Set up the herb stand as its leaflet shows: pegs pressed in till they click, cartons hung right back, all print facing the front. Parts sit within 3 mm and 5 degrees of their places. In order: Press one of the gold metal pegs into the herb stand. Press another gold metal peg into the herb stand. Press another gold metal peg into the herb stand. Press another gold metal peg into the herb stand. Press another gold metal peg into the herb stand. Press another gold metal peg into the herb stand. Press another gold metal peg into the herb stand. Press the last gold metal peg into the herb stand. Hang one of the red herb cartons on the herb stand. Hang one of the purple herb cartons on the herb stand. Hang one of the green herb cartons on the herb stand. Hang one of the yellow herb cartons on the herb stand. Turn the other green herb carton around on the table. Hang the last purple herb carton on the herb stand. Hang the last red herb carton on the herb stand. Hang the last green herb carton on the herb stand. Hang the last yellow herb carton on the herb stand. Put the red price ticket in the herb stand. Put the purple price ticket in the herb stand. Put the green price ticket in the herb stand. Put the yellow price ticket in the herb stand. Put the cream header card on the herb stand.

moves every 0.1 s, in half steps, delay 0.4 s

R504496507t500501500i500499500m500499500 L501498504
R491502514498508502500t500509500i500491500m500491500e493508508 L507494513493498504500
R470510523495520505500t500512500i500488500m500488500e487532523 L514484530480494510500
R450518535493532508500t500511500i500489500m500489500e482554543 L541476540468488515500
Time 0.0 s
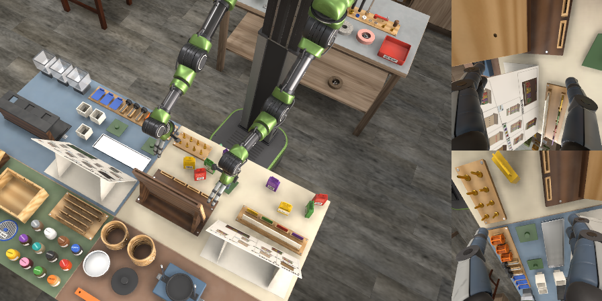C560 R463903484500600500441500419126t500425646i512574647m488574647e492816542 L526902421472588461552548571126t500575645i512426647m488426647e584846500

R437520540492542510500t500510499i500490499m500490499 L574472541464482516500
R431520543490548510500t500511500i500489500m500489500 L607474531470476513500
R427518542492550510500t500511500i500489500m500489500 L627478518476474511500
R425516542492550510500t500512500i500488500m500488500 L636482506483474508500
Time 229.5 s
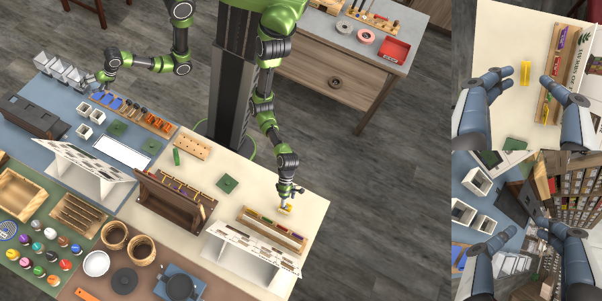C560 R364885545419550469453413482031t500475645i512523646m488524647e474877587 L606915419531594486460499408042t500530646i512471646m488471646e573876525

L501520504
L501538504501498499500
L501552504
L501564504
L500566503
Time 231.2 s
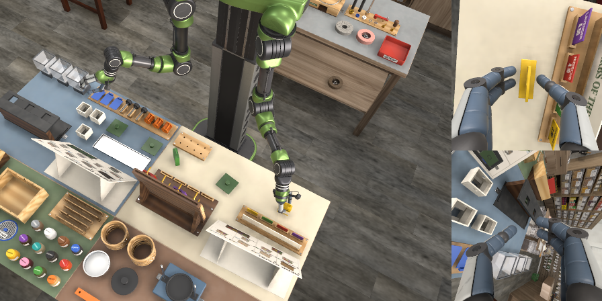C560 R364885545419550469453413482031t500475645i512523646m488524647e474877587 L606931420531594487461500408028t500522646i512477646m488477647e573876527

L500500503t500490495i500506497m500506497
L500496503t500489496i500509497m500509497
L500476503
L501454501500502500500m500509497
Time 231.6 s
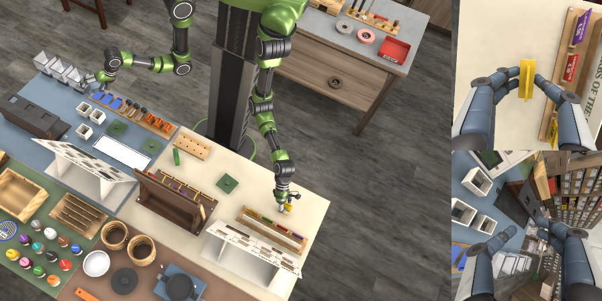C560 R364885545419550469453413482031t500475645i512523646m488524647e474877587 L606931420531594487461500408019t500518646i512482647m488482647e573876527

L501438501499510499500
L501436501500522500500
L501454501500534500500
L501474501500542500500
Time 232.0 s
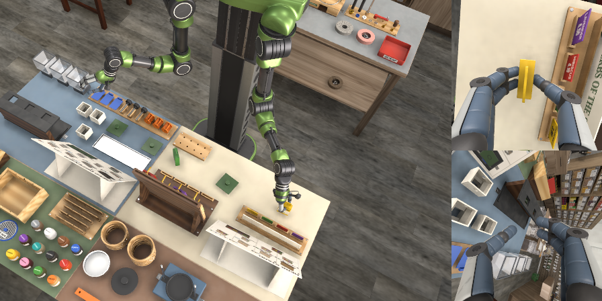C560 R364885545419550469453413482031t500475645i512523646m488524647e474877587 L606929420531594487461501408017t500516645i512482646m488482646e573877527

L501490501500548500500
L504496501500550500500
L503498503500552500500
L504500501500550500500
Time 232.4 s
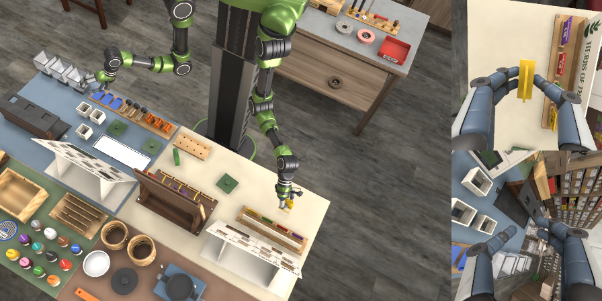C560 R364885545419550469453413482031t500475645i512523646m488524647e474877587 L606921420530594483450501413017t500516645i512482646m488482646e573877527

L503516503499548501500
L503536503499540501500
L503554503501528501500
L501558501
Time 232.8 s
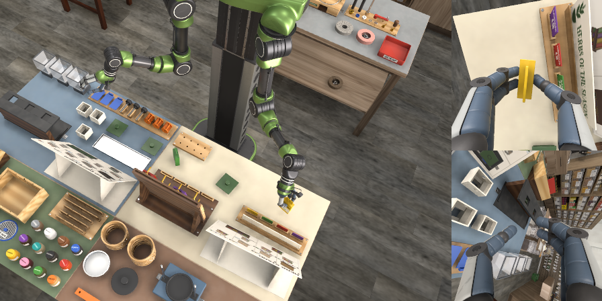C560 R364885545419550469453413482031t500475645i512523646m488524647e474877587 L606920420525594476428501430017t500516645i512482646m488482646e574876526

L501546501
L500530503
hold
hold
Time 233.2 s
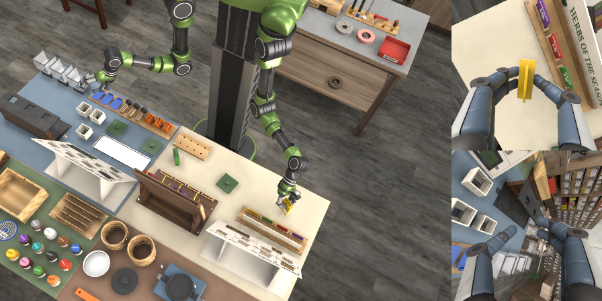C560 R364885545419550469453413482031t500475645i512523646m488524647e474877587 L606926420519594471415500447017t500516645i512482646m488482646e575876524

L501500501
L501500501
hold
hold
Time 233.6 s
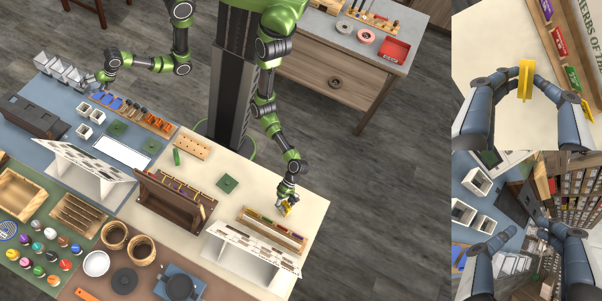C560 R364885544419550469453413482031t500475645i512523646m488524647e474877587 L606931420518594471415501448017t500516645i512482646m488482646e576876523

L500500503499500501500t500495499i500504499m500504499
Lt500499500i500501500m500500501
Lt500501500i500498500m500498500
L500494503t500503500i500497500m500497500
L501462501t500504500i500496500m500496500
L500424503t500499500i500501500m500501500
L497394506499506501500t500508500i500493500m500493500
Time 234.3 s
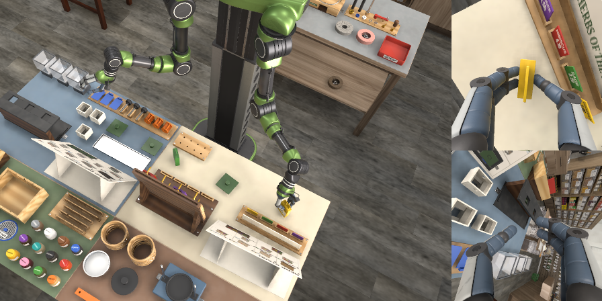C560 R364885545419550469453413482031t500475645i512523646m488524647e474877587 L606931420518594471415500448019t500517646i512482647m488481647e576876524

L489386511497512500500t500516500i500485500m500485500
L464402524497526500500t500521500i500480500m500481500
L439424538494538500500i500486500
L409450553493546501500
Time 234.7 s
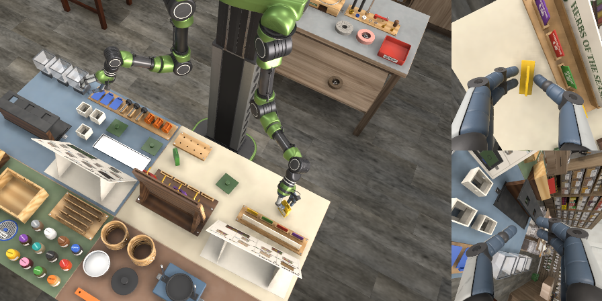C560 R364885544419550469453413482031t500475645i512523646m488524647e474877587 L606925420518594471415500448024t500520646i512479647m488479647e576876524

L390470563494550503500i500497500
L376486568493552504500
L372496572493552504500t500501500m500499500
L369504572493552504500
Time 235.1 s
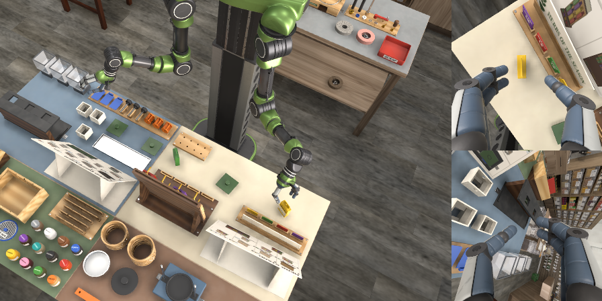C560 R364885545419550469453413482031t500475645i512523646m488524647e474877587 L600910423513593466408499460062t500540646i512461647m488461647e575876525

L371506574494550506500
L369508575494550506500
R501498501 L371510577494552506500
L371510577494552506500
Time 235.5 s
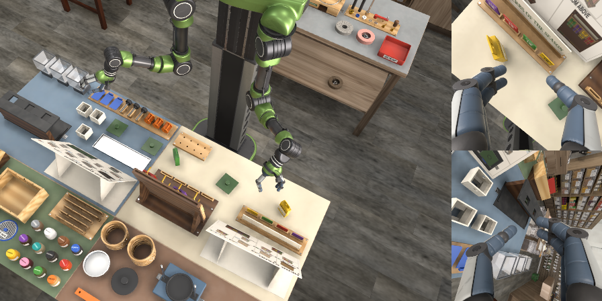C560 R364885545419550469453413482031t500475645i512523646m488524647e474877587 L581907433502592460401497487065t500542646i512459647m488460647e570877535

L373508577494552506500
L375504578493552507500
L375504578491552506500
L375502581491554506500
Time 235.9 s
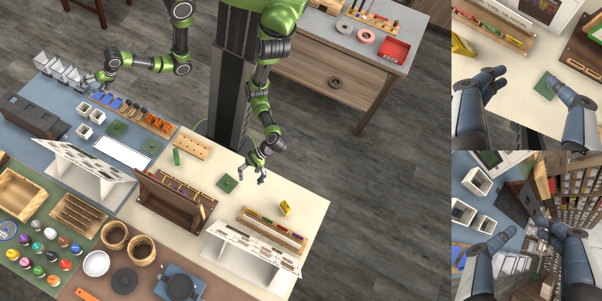C560 R364885545419550469453413482031t500475645i512523646m488524647e474877587 L559908444489590459401495515066t500542646i512459647m488459647e568876547

L376500582490554507500
L378500586491552508500
L379500588491552508500
L380502592491550508500
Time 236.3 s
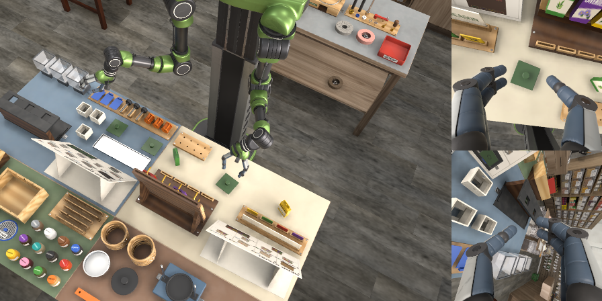C560 R363885545419550469453413482031t500475645i512523646m488524647e474877587 L541909454477589460408494539066t500542646i512459647m488459647e571874555

L383506592489552508500
L385512594489552508500
L387518588487552510500
L392526578490550510500
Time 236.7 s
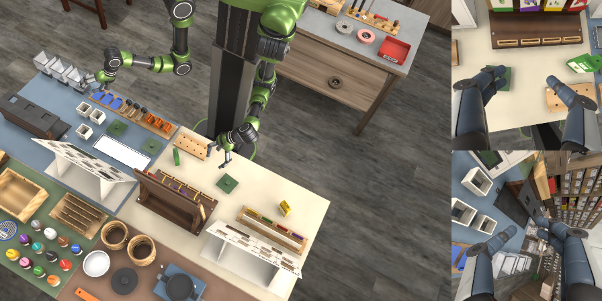C560 R363885545419550469453413482031t500475645i512523646m488524647e474877587 L518909469463586464425495566066t500542646i512459647m488459647e578873559

L399536563490546510500
L415544539493536507500
L431548518494524506500
L456538504497514503500
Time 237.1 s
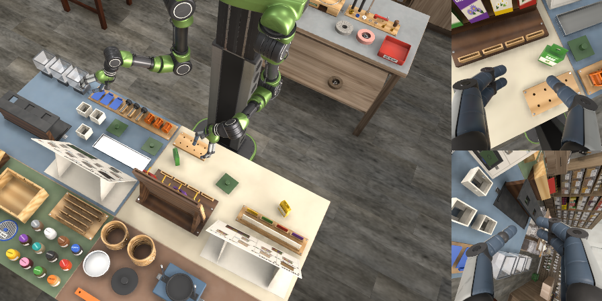C560 R364885545419550469453413482031t500475645i512523646m488524647e474877587 L499911483450582471446498584066t500542646i512459647m488459647e585873556

L477524500
hold
hold
L501500501
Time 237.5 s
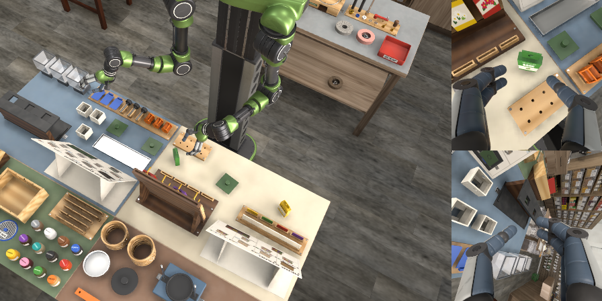C560 R363885545419550469453413482031t500475645i512523646m488524647e474877587 L486918489443579478463500593066t500542646i512459647m488459647e585875548

hold
hold
L494506500
L487514498500502500500
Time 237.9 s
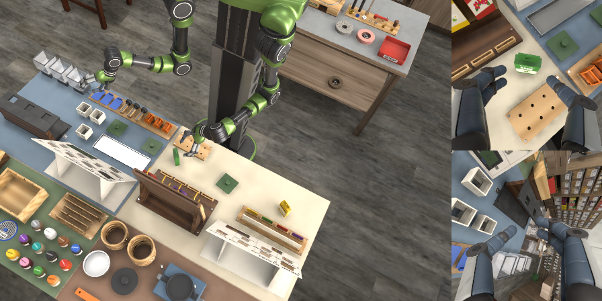C560 R363885545419550469453413482031t500475645i512523646m488524647e474877587 L484920489442579478465500594066t500542646i512459647m488459647e583875546

L479526496
L473536493
L469542491
L468546490
L472540491
